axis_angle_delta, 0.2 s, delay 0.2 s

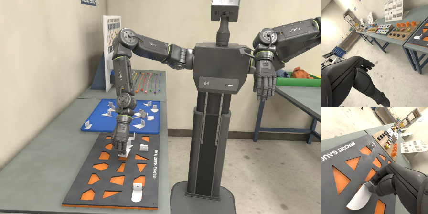R 522 -372 52, -7 -10 -99, 99 13 -8, 0, tips 12 33 105, 19 45 105, 4 43 106, -8 36 47, -18 35 43. L 459 116 324, 0 0 -100, -100 0 0, 81, tips 13 10 103, 18 -89 104, 3 -90 105, -11 -90 102, -24 -88 86. Base. Camera 1340 -87 571, -92 -15 -35, -18 98 4

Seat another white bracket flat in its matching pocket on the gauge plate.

right position: 0.1 0.1 -0.8; rotation: -0.10 0.03 1.00 8.4; thumb: 0.0 1.4 -0.5; index: -0.1 -0.6 -0.2; middle: 0.0 -0.7 -0.4; ring: 0.0 0.0 0.0; little: 0.0 0.0 0.0
left position: 0.0 0.0 0.0
base: 0.0 0.0 0.0
